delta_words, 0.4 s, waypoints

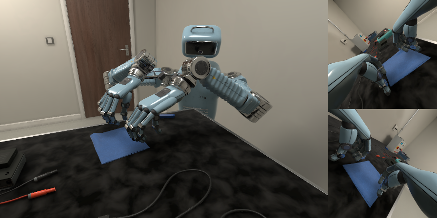R -154 283 588, 0 100 0, -60 0 -80, 24, tips 16 69 126, 25 109 128, 6 110 127, -11 110 123, -28 113 106. L -49 279 483, 0 100 1, 86 -1 51, 50, tips 16 -47 128, 25 -114 128, 6 -115 127, -11 -114 122, -28 -117 106. Camera 334, 0 38 92, 100 -1 0

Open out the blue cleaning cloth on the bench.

R right 0 tipaway 0 close 1t500500500i500500500m500500500r500501500l500500500 L left 38 down 3 near 5 cw 3 close 22t500481499i500504500m500505500r500504500l500503500
